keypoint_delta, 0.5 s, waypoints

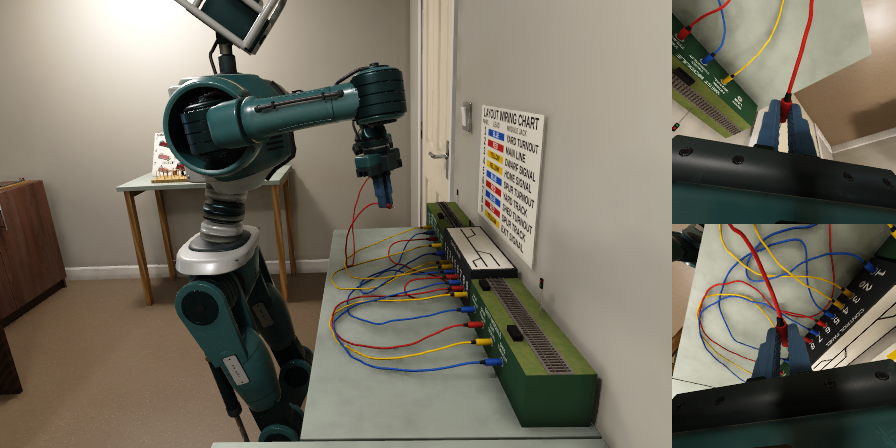R 105 276 1048, 14 99 -7, 74 -6 67, 11. L 125 274 1444, 13 98 12, -68 0 74, 11. Base. Camera 508, -2 30 95, 100 5 0

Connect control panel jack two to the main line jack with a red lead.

R560598552528499536493497533 L555597528528500475493500481 B500500500
